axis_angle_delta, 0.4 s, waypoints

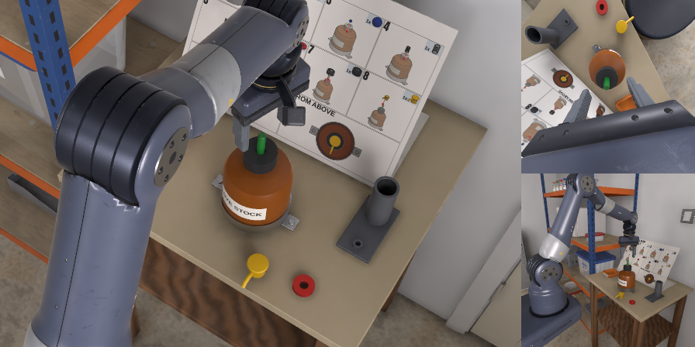R 541 -94 962, 0 0 -100, -82 58 0, 66. Camera -127 -230 1910, 53 10 -84, 28 -96 6

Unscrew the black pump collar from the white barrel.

position: 0.7 0.2 -5.8; rotation: 0.01 -0.01 -1.00 38.0
